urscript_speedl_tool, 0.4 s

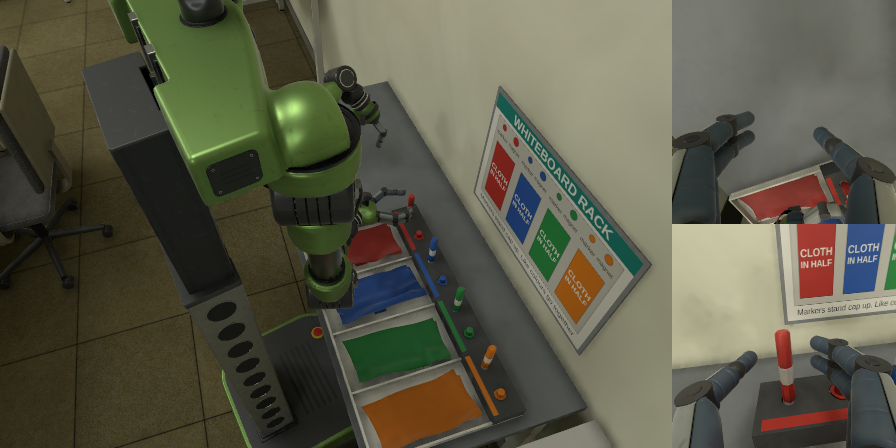R 138 1116 951, 98 -2 21, 21 0 -98, 58, tips 0 -38 146, 12 37 147, -12 37 147. L 33 1087 1186, 0 100 0, 97 0 -22, 64, tips 0 42 146, 12 -40 147, -12 -40 147. Base. Camera 1227, -4 78 62, 100 6 0

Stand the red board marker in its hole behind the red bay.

speedl(in_tool([0.065, 0.004, -0.081, -0.04, -0.10, 0.16]), a=5) # right
rq_move(0) # right
set_thumb([0.000, -0.066, 0.002]) # right
set_index([0.000, 0.058, 0.002]) # right
set_middle([0.000, 0.057, 0.002]) # right
speedl(in_tool([-0.005, -0.039, -0.032, 0.00, 0.00, 0.00]), a=5) # left
rq_move(3) # left
set_thumb([0.000, 0.050, 0.001]) # left
set_index([0.000, -0.046, 0.002]) # left
set_middle([0.000, -0.046, 0.002]) # left
set_base([0.000, 0.000, 0.000])
